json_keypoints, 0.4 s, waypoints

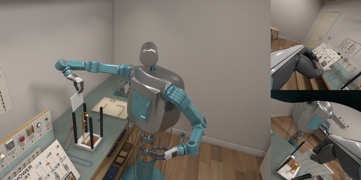R 433 -325 440, -4 7 -100, -52 85 8, 0, tips 16 40 124, 22 53 125, 4 54 125. L 268 315 281, 36 -89 -26, -93 -38 0, 31, tips 15 -23 125, 21 -70 125, 4 -70 125. Base. Camera 935 902 1125, -57 -68 -46, -78 62 6
{"right": {"points": [438.3, -333.9, 560.0, 438.6, -333.6, 439.6, 428.2, -316.6, 441.3], "thumb": [16.2, 39.7, 124.1], "index": [22.0, 53.2, 125.4], "middle": [4.4, 54.0, 124.8]}, "left": {"points": [224.3, 422.5, 312.3, 244.2, 305.4, 281.2, 291.7, 324.7, 281.2], "thumb": [15.4, -23.3, 124.7], "index": [20.9, -69.7, 125.2], "middle": [4.3, -69.5, 125.2]}, "base": [0.0, 0.0, 0.000]}

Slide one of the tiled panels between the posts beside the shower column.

{"right": {"points": [432.6, -337.3, 552.8, 432.9, -337.1, 432.3, 422.4, -320.1, 434.0], "thumb": [17.6, 52.9, 119.1], "index": [20.5, 44.2, 121.9], "middle": [4.5, 50.6, 123.3]}, "left": {"points": [224.4, 422.5, 312.2, 244.3, 305.5, 281.2, 291.7, 324.8, 281.1], "thumb": [15.6, -23.3, 124.7], "middle": [4.3, -69.3, 124.8]}, "base": [-0.1, -0.1, 0.000]}
